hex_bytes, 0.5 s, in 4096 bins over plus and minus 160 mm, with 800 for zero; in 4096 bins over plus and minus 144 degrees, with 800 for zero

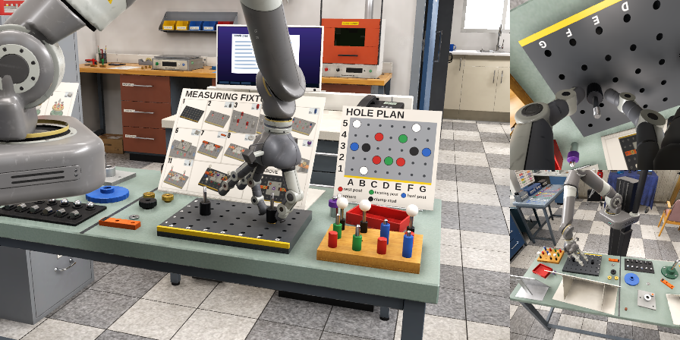R 41 405 1175, -5 100 5, -73 -7 68, 29, tips 0 -27 176, 30 124 157, 0 25 178, -30 124 157. Base. Camera 440, 0 26 97, 100 -1 0

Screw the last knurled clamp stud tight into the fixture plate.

8028017FC8008364DFD00800800800800800800800800800800800800800800800
